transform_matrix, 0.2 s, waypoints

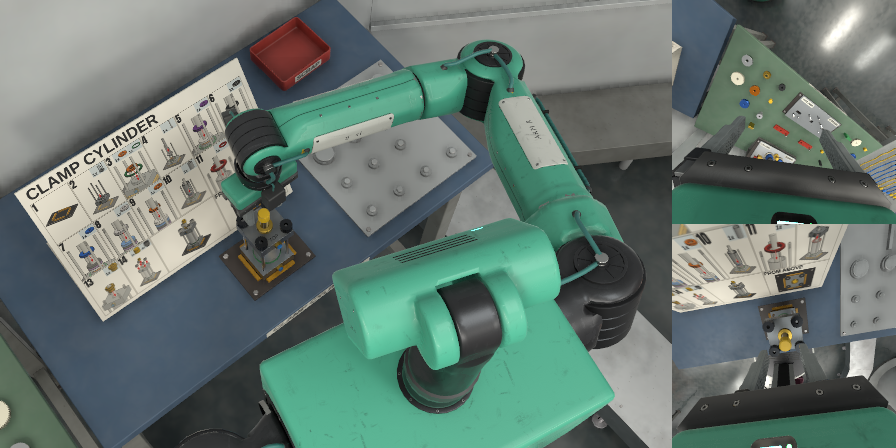R 478 19 206, 0 0 -100, 21 -98 0, 45. L 253 646 346, 16 13 -98, -64 77 0, 110. Base. Camera -90 230 1436, 36 -22 -91, -46 -89 4
right matrix: 0.977 0.211 -0.001 0.478 0.211 -0.977 -0.003 0.019 -0.002 0.003 -1.000 0.206; gripper: 0.045
left matrix: -0.751 -0.641 0.156 0.253 -0.628 0.768 0.128 0.646 -0.202 -0.002 -0.979 0.346; gripper: 0.110
base: 0.000 0.000 0.000

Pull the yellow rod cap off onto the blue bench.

right matrix: 0.974 0.225 0.004 0.478 0.225 -0.974 -0.004 0.018 0.003 0.004 -1.000 0.195; gripper: 0.036
left matrix: -0.754 -0.638 0.155 0.253 -0.625 0.770 0.131 0.645 -0.203 0.002 -0.979 0.346
base: 0.000 0.001 0.000
